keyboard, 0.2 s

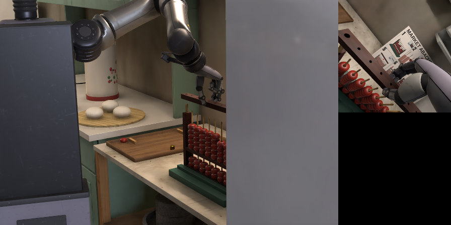R 101 371 1536, 0 100 -2, 86 1 51, 18, tips 12 24 104, 19 55 105, 6 55 105, -9 37 46. Base. Camera 628, -1 25 97, 100 3 0

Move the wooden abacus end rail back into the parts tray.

> r10 w7 x15
